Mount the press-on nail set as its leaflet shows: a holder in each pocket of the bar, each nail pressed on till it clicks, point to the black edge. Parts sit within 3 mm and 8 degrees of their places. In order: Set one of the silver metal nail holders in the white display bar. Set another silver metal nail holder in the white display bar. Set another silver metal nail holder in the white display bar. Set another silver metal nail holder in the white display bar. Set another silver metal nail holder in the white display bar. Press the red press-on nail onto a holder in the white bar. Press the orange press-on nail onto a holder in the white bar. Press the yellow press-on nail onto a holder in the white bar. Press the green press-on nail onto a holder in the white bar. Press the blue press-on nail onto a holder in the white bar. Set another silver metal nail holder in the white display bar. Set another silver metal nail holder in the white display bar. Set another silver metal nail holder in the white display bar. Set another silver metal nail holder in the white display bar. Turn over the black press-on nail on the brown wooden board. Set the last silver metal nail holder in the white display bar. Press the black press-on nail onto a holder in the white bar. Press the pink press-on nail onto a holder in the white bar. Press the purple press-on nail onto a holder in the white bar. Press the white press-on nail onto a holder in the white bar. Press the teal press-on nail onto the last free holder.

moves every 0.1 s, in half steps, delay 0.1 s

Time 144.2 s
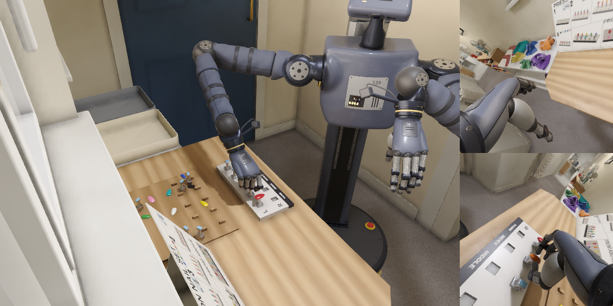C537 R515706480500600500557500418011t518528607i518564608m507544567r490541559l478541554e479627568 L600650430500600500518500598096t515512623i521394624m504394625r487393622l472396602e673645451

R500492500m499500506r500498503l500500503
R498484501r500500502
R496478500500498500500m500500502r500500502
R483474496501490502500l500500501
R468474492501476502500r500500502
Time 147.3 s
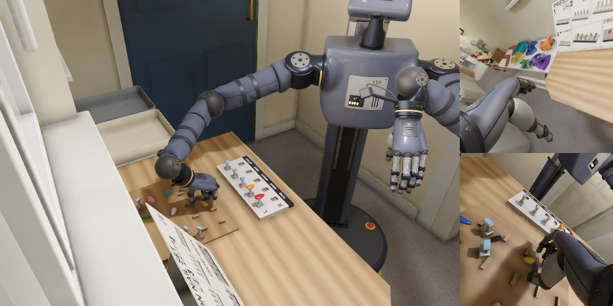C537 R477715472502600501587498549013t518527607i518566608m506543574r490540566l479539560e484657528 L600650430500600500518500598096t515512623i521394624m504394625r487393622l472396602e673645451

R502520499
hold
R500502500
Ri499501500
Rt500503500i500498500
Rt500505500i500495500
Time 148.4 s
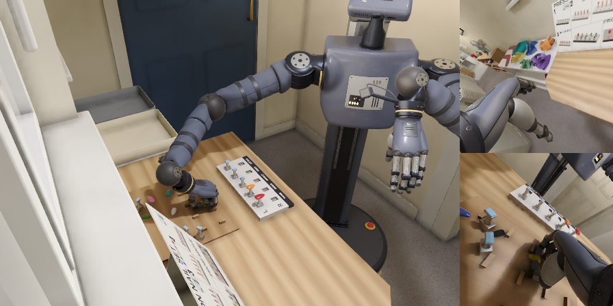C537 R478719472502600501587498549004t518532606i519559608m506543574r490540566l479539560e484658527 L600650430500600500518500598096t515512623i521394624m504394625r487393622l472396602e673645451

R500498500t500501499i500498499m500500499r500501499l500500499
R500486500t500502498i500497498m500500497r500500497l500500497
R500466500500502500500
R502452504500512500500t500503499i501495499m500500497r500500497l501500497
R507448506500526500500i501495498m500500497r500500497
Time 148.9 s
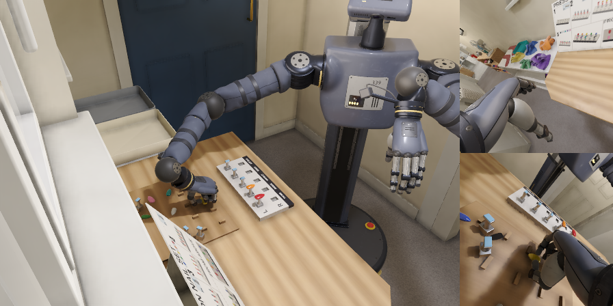C537 R478712472502600501589498545004t518532606i518559608m507544571r490540563l479539557e483655529 L600650430500600500518500598096t515512623i521394624m504394625r487393622l472396602e673645451

R510456507500534500500m500500497r500500497l500501498
R510468507502536499500m500500497r500500497l500500498
R511476506502538499500
R515480509500538500500m500500497r500501498l500501498
R518482512500536500500
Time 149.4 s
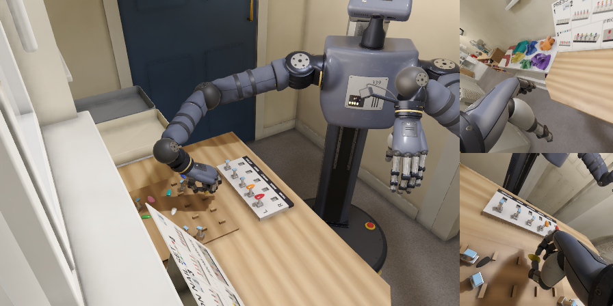C537 R481704474502600501599498512004t518532607i518559608m507544566r491540559l479540553e479651541 L600650430500600500518500598096t515512623i521394624m504394625r487393622l472396602e673645451

R519484513500536500500
R519484513500538500500m500501499r499502499
R519486513500538500500
R522490515500536500500
R522492515498536501500
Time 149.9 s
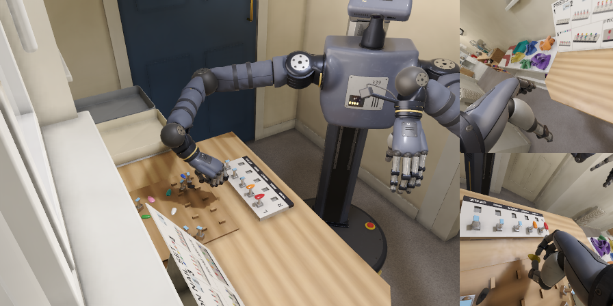C537 R486700478501600501597499477004t518532607i518559608m507545564r490542557l478541552e477644555 L600650430500600500518500598096t515512623i521394624m504394625r487393622l472396602e673645451

R522496516498538501500
R522498516500538500500
R524498516500536500500
R524498516500536500500
R523500518500538500500
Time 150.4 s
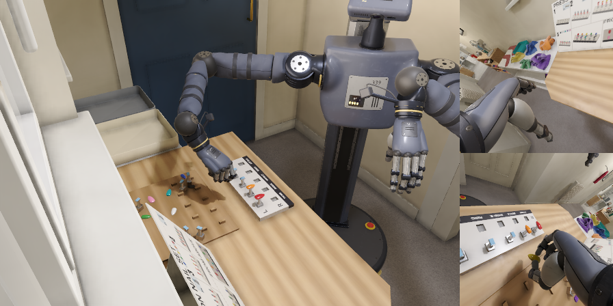C537 R493699482500600501583500445004t518532607i518559608m507545564r490542557l478541552e478634568 L600650430500600500518500598096t515512623i521394624m504394625r487393622l472396602e673645451

R522500516498538501500
R524500516498536501500e511472541
R527500517500536500500e512470538
R527500517498536501500
R528504518500536500500
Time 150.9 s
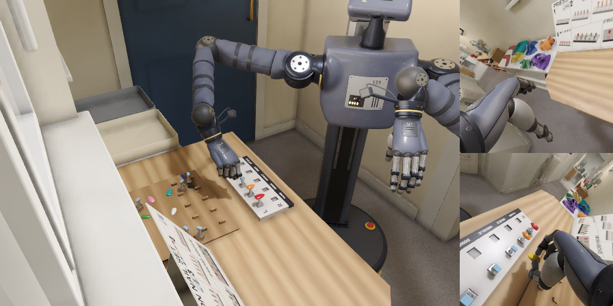C537 R500699487499600500559500419004t518532607i518559608m507545564r490542557l478541552e482624578 L600650430500600500518500598096t515512623i521394624m504394625r487393622l472396602e673645451

R536508521500532500500
R540514526498524501500
R531522521497512499500
R518528512499504498500
R508522503
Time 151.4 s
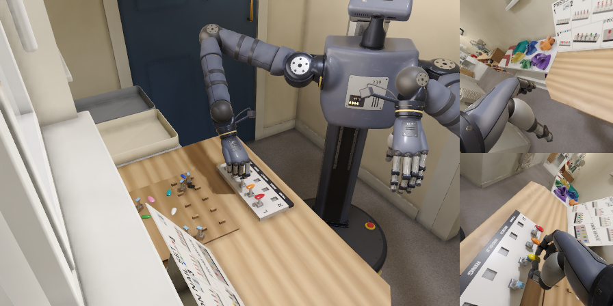C537 R508704492500600499543499410004t518532607i518559608m507545564r490542557l478541552e484618581 L600650430500600500518500598096t515512623i521394624m504394625r487393622l472396602e673645451

hold
R500502500
hold
hold
R498500501501498502500
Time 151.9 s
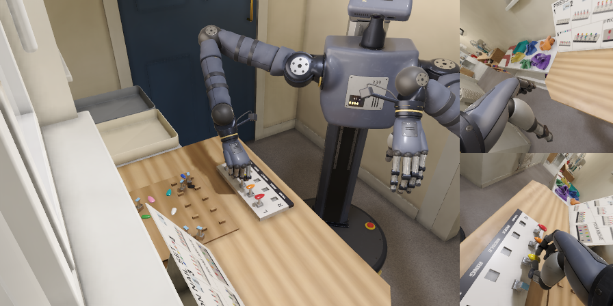C537 R508705492500600499543499410004t518532607i518559608m507545564r490542557l478541552e484618580 L600650430500600500518500598096t515512623i521394624m504394625r487393622l472396602e673645451

R498502501503496501500
R500504500
R500506500
R500508500
R500508500
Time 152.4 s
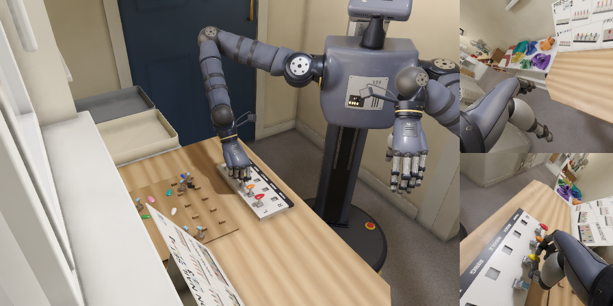C537 R508707492500600500544501410004t518532607i518559608m507545564r490542557l478541552e483619580 L600650430500600500518500598096t515512623i521394624m504394625r487393622l472396602e673645451

hold
R500500500
hold
hold
R501500502
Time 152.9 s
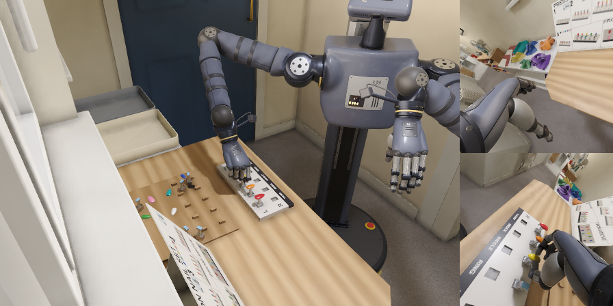C537 R508707492500600501544501410004t518532607i518559608m507545564r490542557l478541552e483619579 L600650430500600500518500598096t515512623i521394624m504394625r487393622l472396602e673645451

hold
hold
R500498500i500497499
Rt500501500i500499500
Rt500499500i500501500
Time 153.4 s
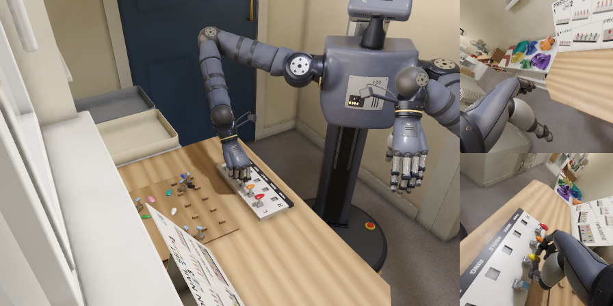C537 R508706492500600501544501410004t518532607i518559608m507545564r490542557l478541552e483619580 L600650430500600500518500598096t515512623i521394624m504394625r487393622l472396602e673645451

R501500502t500497501i500503500
Rt500496500i500504500
R500498500t500496500i499506500m500499504r500500502l500500502
R500496500m500500506r500497504l500500503
R500492500t499499499m500500506r500498506l500499503
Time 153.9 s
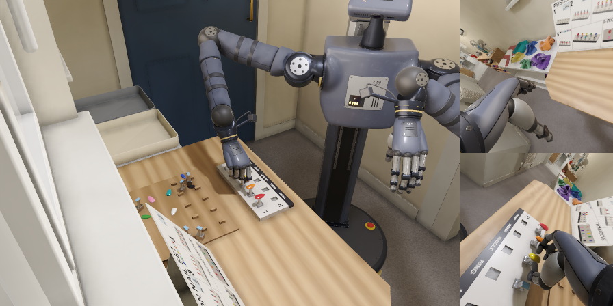C537 R508706492500600501544501410012t518528607i517565608m507544568r490541559l478541554e483619580 L600650430500600500518500598096t515512623i521394624m504394625r487393622l472396602e673645451

R497484499m500500505l500500503
R489476496m500499504r500501503l500500502
R472472486r500500502l500500502
R450474476500504500500r500500502
R426480465499514498500
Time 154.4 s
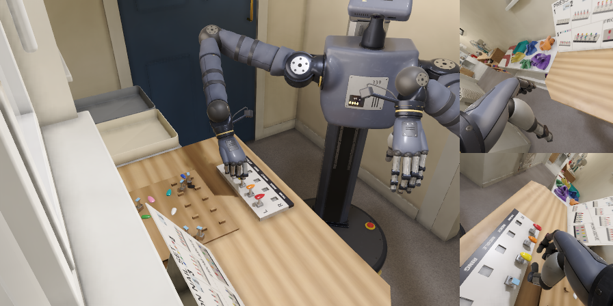C537 R502700489500600500543501410012t517527606i517566608m507543574r490540565l478540558e484619581 L600650430500600500518500598096t515512623i521394624m504394625r487393622l472396602e673645451

R405484459500522500500r500500501l501499501
R395488454500526500500
R391492452498530501500
R390498452498534501500l500499501
R389504455501534502500
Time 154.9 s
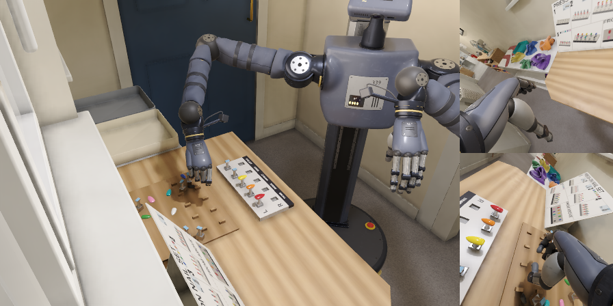C537 R473697477501600500519500402012t517527606i517566608m507543574r490540566l479539559e480626575 L600650430500600500518500598096t515512623i521394624m504394625r487393622l472396602e673645451

R388506453501534502500
R387504451499534503500
R387504451499530503500
R394506453499526503500
R410510459501518502500
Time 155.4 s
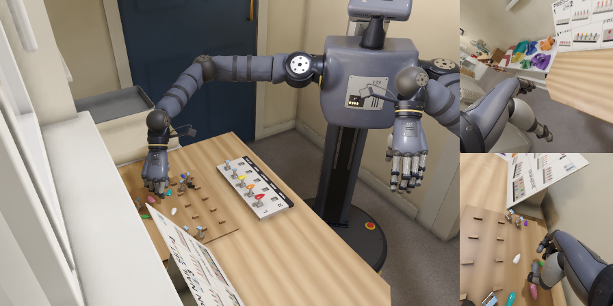C537 R442699465501600500490500401012t517527606i517566608m507543574r490540566l478539560e477642559 L600650430500600500518500598096t515512623i521394624m504394625r487393622l472396602e673645451

R428516466501508502500
R455522478
R478524490
R490516498
hold
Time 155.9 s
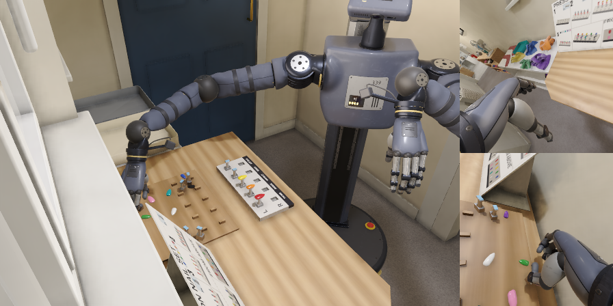C537 R431704460501600500486500401012t517527606i517566608m507543574r490540566l478539560e478650547 L600650430500600500518500598096t515512623i521394624m504394625r487393622l472396602e673645451

hold
hold
R502516499498502501500
R502536499496500502500
R503550501496500502500
R500554500
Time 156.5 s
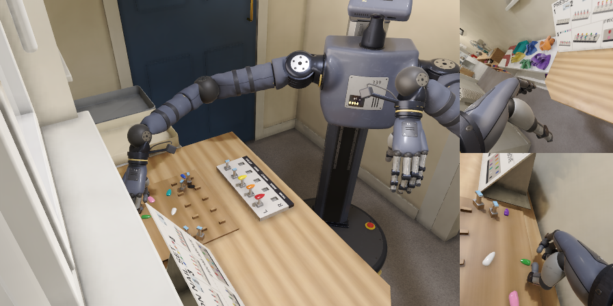C537 R431709460499600498486498401012t517527606i517566608m507543574r490540566l478539560e479653548 L600650430500600500518500598096t515512623i521394624m504394625r487393622l472396602e673645451

R498548501
R499536498
R500518500
R500504500
hold
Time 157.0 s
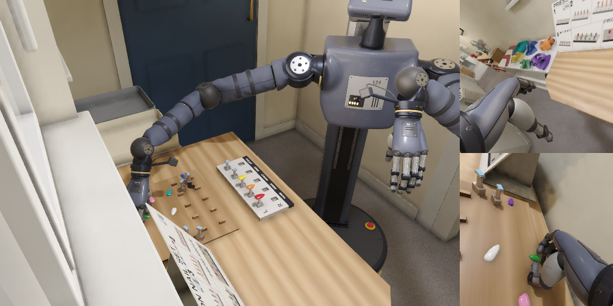C537 R431719460499600498486498401012t517527606i517566608m507543574r490540566l478539560e480656546 L600650430500600500518500598096t515512623i521394624m504394625r487393622l472396602e673645451

hold
Rt501504500i501496500
R500502500t501505500i501495500
hold
Ri500495500
hold
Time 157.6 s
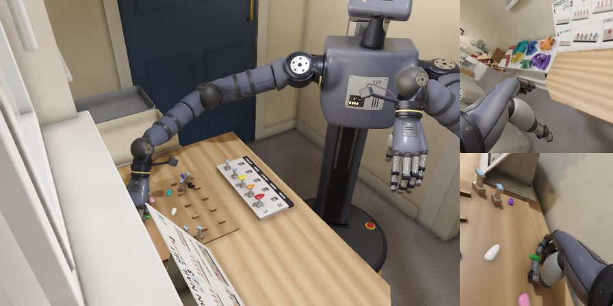C537 R431719460499600498486498401005t518532606i518561607m507543574r490540566l478539560e480656546 L600650430500600500518500598096t515512623i521394624m504394625r487393622l472396602e673645451

Rt500502501i500496501
Rt500499500i500500501
R500504500t500501499i500498499m500500499r500500499l501501499
Rt500502498i501497498m500500497r500500497l501500497
Rt500504499i501496499l501500497
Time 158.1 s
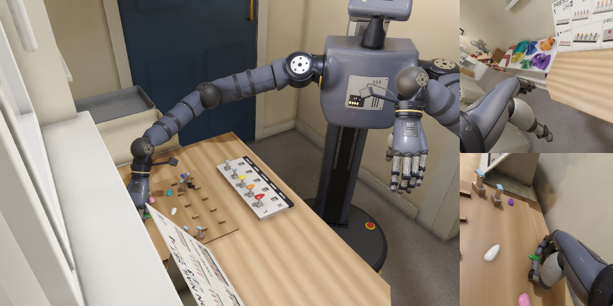C537 R431719459499600498486498401004t518532606i518558607m507543573r490540565l479539559e480656546 L600650430500600500518500598096t515512623i521394624m504394625r487393622l472396602e673645451

Rm500500497r500500497l501500497
R500498500m500500497r500500497l501500497
R500488500m500500497r500500497
R501472502
R507452506498498501500i500496498m500500497r500501498l500501498
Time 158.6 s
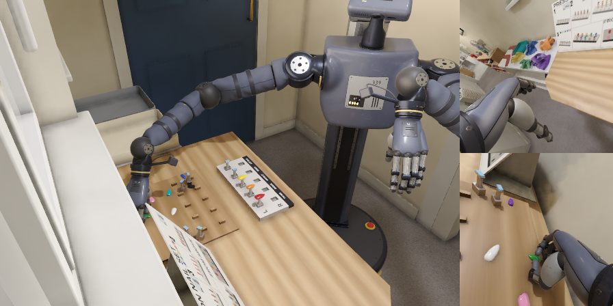C537 R431717460499600498486498401003t518533607i519558608m507543568r490540560l479539555e479655547 L600651430500600500518500598096t515512623i521394624m504394625r487393622l472396602e673645451

R514442511500496500500
R528444518500494500500
R540452526500492500500m500501498r500501499l500501499
R550464535502488499500
R559472540501484497500
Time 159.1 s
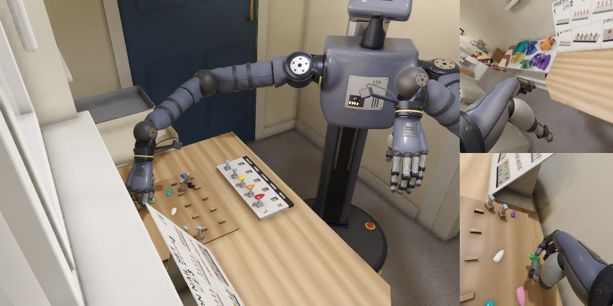C537 R438703464498600498491498400003t518533607i518558608m507544565r490541558l479541552e477644559 L600650430500600500518500598096t515512623i521394624m504394625r487393622l472396602e673645451

R570480546501480497500r499501499
R577486551500478500500
R583492555500478500500
R588496557501478497500
R588500557501478497500
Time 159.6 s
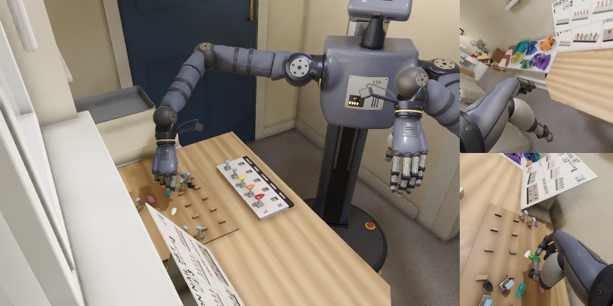C537 R459699478499600498510498401004t518533607i518558608m507544564r490542558l479541552e480624573 L600650430500600500518500598096t515512623i521394624m504394625r487393622l472396602e673645451

R588500555502476499500
R588500555502476499500
R586500556502478499500
R584504557502480499500
R582510558501482497500
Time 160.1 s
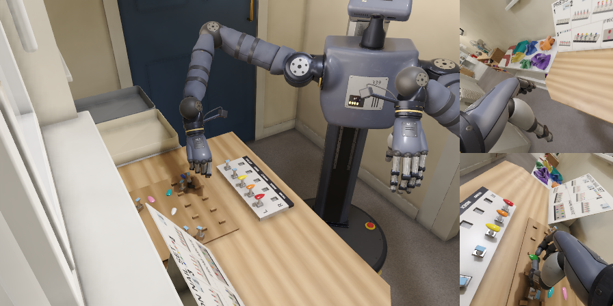C537 R483699493499600499531500405004t518533607i518558608m507544564r490542558l479541552e487612584 L600650430500600500518500598096t515512623i521394624m504394625r487393622l472396602e673645451

R578516553501486497500
R570520546
R550524528500496500500
R528524514500498500500
R511516504
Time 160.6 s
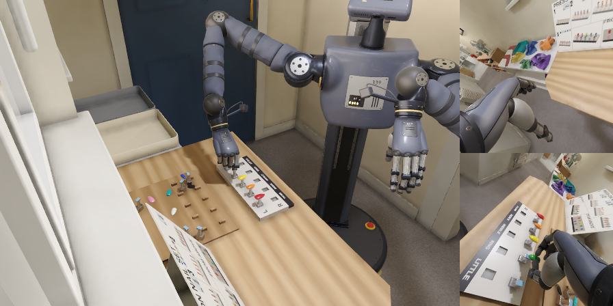C537 R501704504499600499539500408004t518533607i518558608m507544564r490542558l479541552e490608587 L600650430500600500518500598096t515512623i521394624m504394625r487393622l472396602e673645451

hold
R500500500
hold
hold
R501500497500496500500
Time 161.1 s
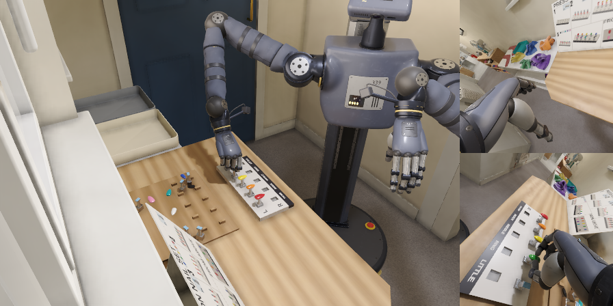C537 R502706504500600500539500408004t518533607i518558608m507544564r490542558l479541552e490608587 L600650430500600500518500598096t515512623i521394624m504394625r487393622l472396602e673645451

R503500497500494500500
R503500497500494500500
R501500497500492500500
R501504497
R500508500
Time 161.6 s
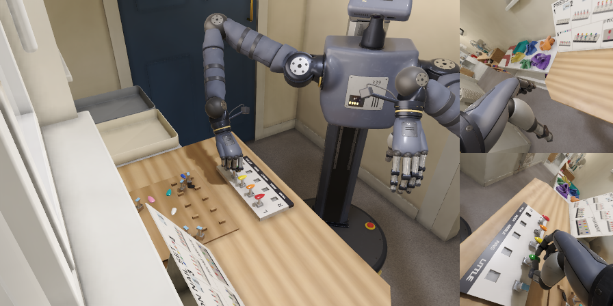C537 R502706504500600500545500410004t518533607i518558608m507544564r490542558l479541552e489610587 L600650430500600500518500598096t515512623i521394624m504394625r487393622l472396602e673645451

R500508500
R500508500
hold
R500498500
hold
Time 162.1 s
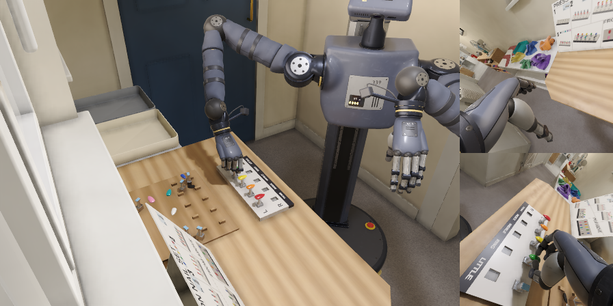C537 R502707504500600500544500410004t517533607i518558608m507544564r490542558l479541552e488611587 L600650430500600500518500598096t515512623i521394624m504394625r487393622l472396602e673645451

R502500499
hold
hold
R500500500
hold
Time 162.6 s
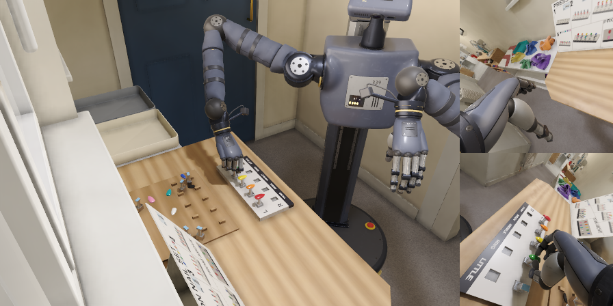C537 R502707504500600500545500410004t517533607i518558608m507544564r490542558l479541552e488611587 L600650430500600500518500598096t515512623i521394624m504394625r487393622l472396602e673645451

Rt500502499i500498499
R500498500t500500501i500499500
Rt500498500i500502500
Rt500497500i500503500
Rt500495500i499507500m500500502r500499502l500499501
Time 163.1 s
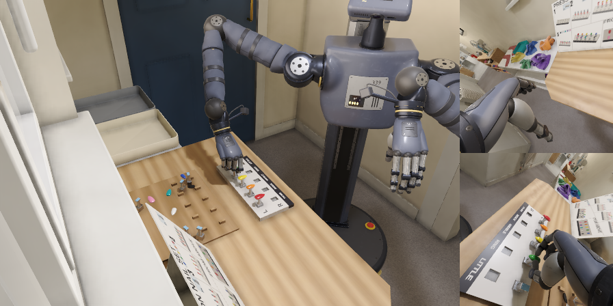C537 R502706503500600500544500410005t517532607i518559608m507544564r490542558l479541552e489610587 L600650430500600500518500598096t515512623i521394624m504394625r487393622l472396602e673645451

Rt500498500m500499506r500500503l500499504
R500498500m500500506r500500504l500499503
R501494502i500501499m500500506r500500502
R501488502m499500504r500500502l500500502
R496480502r500500502
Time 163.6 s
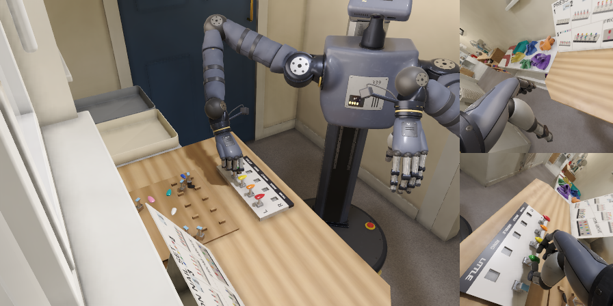C537 R502706504500600500544500410011t518529607i517565608m507544572r490541561l478540556e489610587 L600650430500600500518500598096t515512623i521394624m504394625r487393622l472396602e673645451

R484474503500504500500m500500502r500500502
R465472505500512500500r500500502l501500502
R448476505500528500500r500500502
R436484508499550498500
R428490510500566500500r500499501l500499501
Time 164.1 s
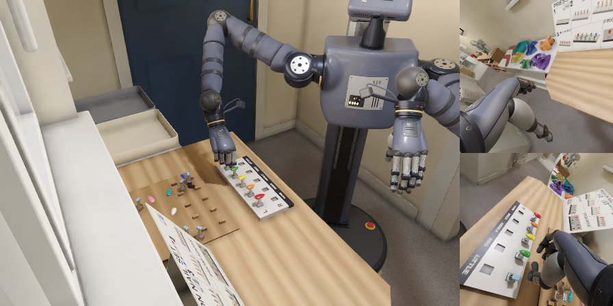C537 R493699505500600500529500404011t517529607i517566608m506543574r490541565l479540559e493605592 L600650430500600500518500598096t515512623i521394624m504394625r487393622l472396602e673645451

R425494509500570500500
R427496508500572500500r500499501
R423500508500572500500
R423502508501570502500
R423504508501568502500
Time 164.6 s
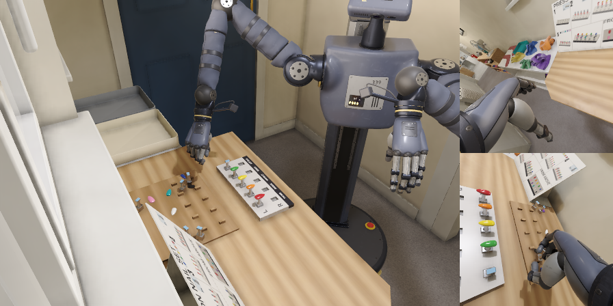C537 R472698508501600500463500407011t517529607i517566608m506543574r490540566l478539559e498585571 L600650430500600500518500598096t515512623i521394624m504394625r487393622l472396602e673645451

R430508509501554502500
R440514507501532502500
R457520506500514500500
R476526506
R491522504
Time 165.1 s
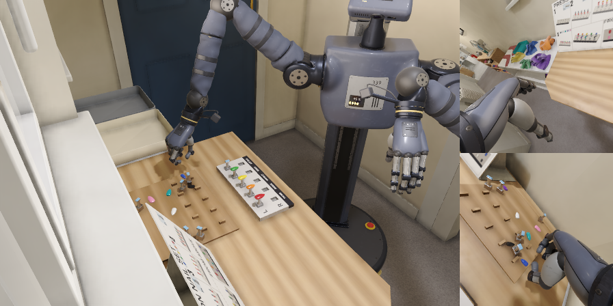C537 R457702510501600500434501425011t517529607i517566608m506543574r490540566l478539559e495585559 L600650430500600500518500598096t515512623i521394624m504394625r487393622l472396602e673645451

hold
hold
R501500502
hold
R500510500499500503500
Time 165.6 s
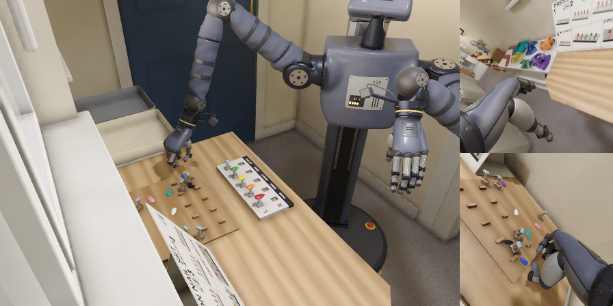C537 R456704510500600500434500425011t517529607i517566608m506543574r490540566l478539559e494586558 L600650430500600500518500598096t515512623i521394624m504394625r487393622l472396602e673645451

R500528496497498503500
R502544495
R499554498498498501500
R497552499
R500542500
